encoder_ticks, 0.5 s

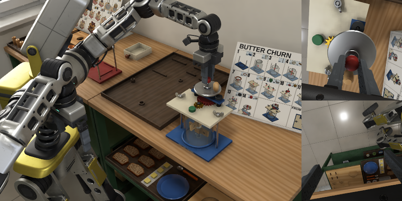R joints 117 56 -69 130 -49 111 -162, 249 -198 332, 0 0 -100, -91 41 0, 110. L joints -49 142 47 77 124 -85 -1, 510 288 264, 0 0 -100, 44 90 0, 23. Torso joints 435. Base. Camera 756 -806 970, -33 75 -58, 93 35 -7
3377,2690,1259,3525,1495,3308,207,110,1490,3663,2584,2918,3458,1082,2032,23,435,0,0,2048

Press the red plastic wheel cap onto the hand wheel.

3377,2690,1259,3525,1495,3308,207,110,1488,3658,2580,2931,3454,1092,2037,0,435,0,0,2048
